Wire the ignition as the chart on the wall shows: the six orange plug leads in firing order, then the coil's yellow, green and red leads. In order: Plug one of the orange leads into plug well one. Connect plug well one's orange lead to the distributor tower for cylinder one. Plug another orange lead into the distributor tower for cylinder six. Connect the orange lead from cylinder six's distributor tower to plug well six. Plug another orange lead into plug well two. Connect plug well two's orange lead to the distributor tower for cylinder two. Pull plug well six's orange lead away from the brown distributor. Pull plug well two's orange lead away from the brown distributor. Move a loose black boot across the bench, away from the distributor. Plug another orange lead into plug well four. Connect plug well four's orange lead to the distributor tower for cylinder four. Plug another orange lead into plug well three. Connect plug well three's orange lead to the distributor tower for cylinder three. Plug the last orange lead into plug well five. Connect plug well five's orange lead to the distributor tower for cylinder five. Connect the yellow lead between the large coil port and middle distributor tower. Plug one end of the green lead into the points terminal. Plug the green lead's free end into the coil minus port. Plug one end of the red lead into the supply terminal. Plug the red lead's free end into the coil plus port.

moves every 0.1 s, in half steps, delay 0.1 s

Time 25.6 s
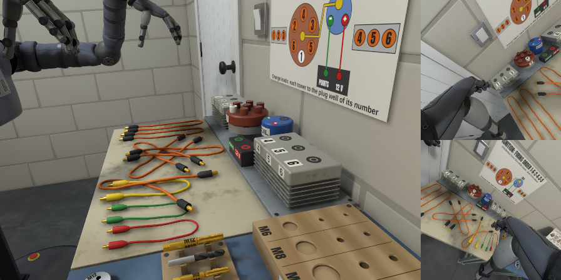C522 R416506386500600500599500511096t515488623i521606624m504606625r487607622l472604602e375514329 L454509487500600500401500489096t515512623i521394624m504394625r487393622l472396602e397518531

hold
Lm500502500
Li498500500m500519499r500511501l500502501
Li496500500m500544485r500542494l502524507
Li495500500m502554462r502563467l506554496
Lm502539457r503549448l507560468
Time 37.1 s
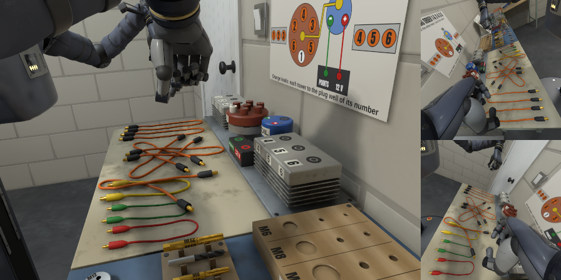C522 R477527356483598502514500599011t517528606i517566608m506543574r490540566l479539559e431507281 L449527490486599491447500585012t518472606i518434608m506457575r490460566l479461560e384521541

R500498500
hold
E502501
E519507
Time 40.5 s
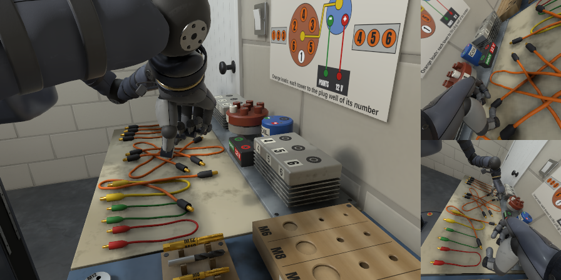C522 R477545350483598503514500599011t517528606i517566608m506543574r490540566l479539559e423505277 L480575446510599510416503554012t518472606i518434608m506457575r490460566l479461560e406552513

L498526498491506506500
L498524498
L498516498500500500500
hold
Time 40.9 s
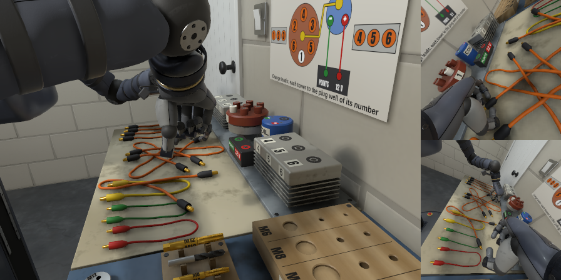C522 R477545350483598502514500599011t517528606i517566608m506543574r490540566l479539559e423505277 L480581445507600504418503557012t518472606i518434608m506457575r490460566l479461560e403553513

L498500500
hold
hold
hold
Lt500495500i501505500
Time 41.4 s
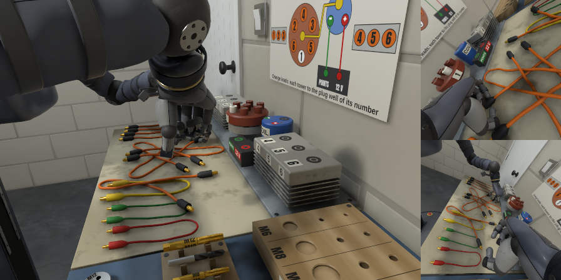C522 R477545350483598502514500599011t517528606i517566608m506543574r490540566l479539559e423505277 L480581445507600505418503557012t518472606i518434608m506457575r490460566l479461560e403553513

hold
Li500505500
Li500505500
Lt500499500i500503500
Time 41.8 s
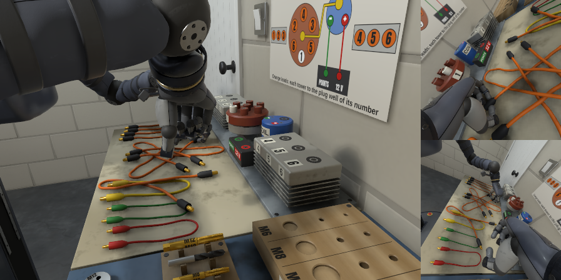C522 R477545350483598502514500599011t517528606i517566608m506543574r490540566l479539559e423505277 L480581445507600505418503557005t518468606i518439608m506457575r490460566l479461560e403553513

Lt500499498i501504498m500500499l500500499
Lt501489494i502511493m500500497r500500497l500500497
Lt502481489i504518488
Lt502480488i504519487m500500497r500500497l501500497
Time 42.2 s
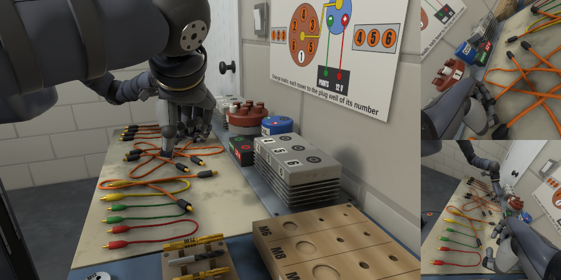C522 R477545350483598502514500599011t517528606i517566608m506543574r490540566l479539559e423505277 L480581445507600505418503557003t518467605i518441607m506457572r490460564l479461558e403553513

Lt503478487i505521486m500500497r500500497l501499497
Lm500500497
Lm500500497r500500497l500500498
Lm500500497r500500497l500500498
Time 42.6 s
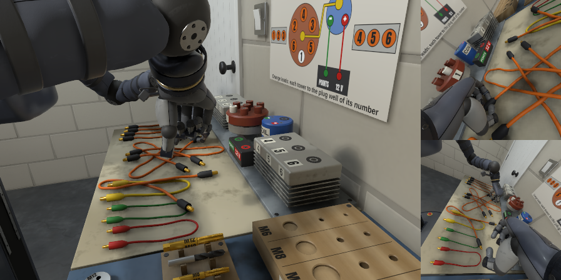C522 R477545350483598502514500599011t517528606i517566608m506543574r490540566l479539559e423505277 L480581445507600505418503557002t518466606i518442608m506457568r490460560l479460555e403553513

L500496500
L500492500m500500497r500499498l500499498
L502488498500502500500
L503486495500508500500
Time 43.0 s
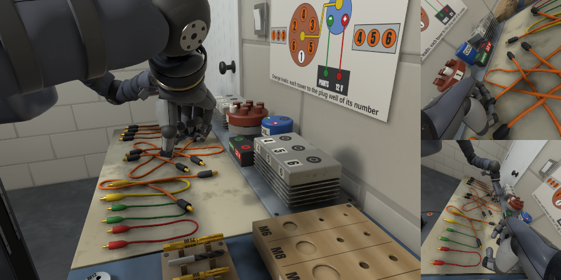C522 R477545350483598502514500599011t517528606i517566608m506543574r490540566l479539559e423505277 L480580445507600504418503557002t518466606i518441608m506457565r490459558l478459552e404552513

L507486487502516498500m500499498r500499499l500499499
L510490480504526499500
L516494473504536499500
L519496469505544497500m500499499r499499499
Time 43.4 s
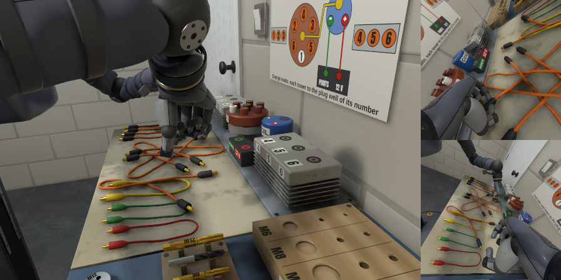C522 R477545350483598502514500599011t517528606i517566608m506543574r490540566l479539559e423505277 L482577441509599506430502572002t518466606i518441608m506456563r490458557l478458551e410550513

L519498467505548497500
L520498463503548497500
L518500465503548497500
L517502467502546498500
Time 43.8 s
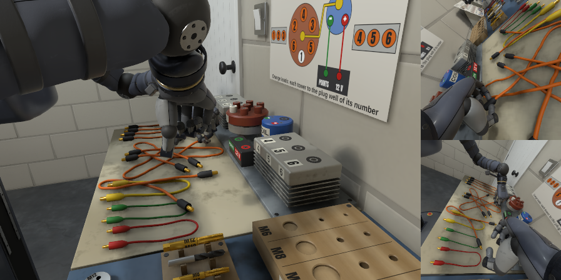C522 R477545350483598502514500599011t517528606i517566608m506543574r490540566l479539559e423505277 L487577434513599505461501592003t518466606i518441608m506455562r490458556l478458551e419546509

L516504471502540498500
L513508478500532498500
L509512486500524498500
L506516491500514498500
